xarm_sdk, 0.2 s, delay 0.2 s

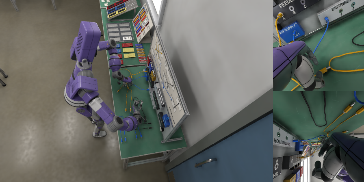R 457 -150 146, 52 76 39, -32 60 -73, 6, tips 18 32 106, 18 62 107, 6 44 74, -10 41 66. L 382 85 21, 4 -13 -99, -99 -11 -3, 10, tips 17 -29 107, 18 -64 108, 6 -44 74, -10 -40 65. Base. Camera 153 -886 1576, 17 50 -85, 98 -19 8
right.set_servo_cartesian([456.7, -150.2, 146.2, -61.8, 33.8, -18.1])
right.set_gripper_position(55)
right.move_thumb(17.7, 31.6, 106.2)
right.move_index(17.9, 62.2, 107.3)
right.move_middle(6.1, 43.5, 74.3)
right.move_ring(-10.1, 40.6, 66.0)
left.set_servo_cartesian([381.9, 84.8, 21.4, -178.4, -7.9, -83.6])
left.set_gripper_position(86)
left.move_thumb(17.1, -29.3, 106.6)
left.move_index(17.5, -64.2, 107.9)
left.move_middle(6.5, -43.7, 74.4)
left.move_ring(-9.8, -40.0, 65.5)
base.move(0.0, 0.0, 0.0)

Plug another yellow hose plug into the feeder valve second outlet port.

right.set_servo_cartesian([456.6, -150.2, 146.2, -61.8, 33.8, -18.1])
right.set_gripper_position(58)
right.move_thumb(17.4, 30.9, 106.7)
right.move_index(18.5, 62.8, 107.7)
right.move_middle(6.1, 43.8, 74.9)
right.move_ring(-10.1, 40.8, 66.2)
left.set_servo_cartesian([382.7, 85.2, 14.9, -178.1, -9.0, -82.8])
left.set_gripper_position(83)
left.move_thumb(17.1, -29.0, 106.6)
left.move_index(18.1, -64.6, 108.0)
left.move_middle(6.5, -43.8, 74.6)
left.move_ring(-9.8, -40.0, 64.8)
base.move(-0.1, 0.0, 0.0)
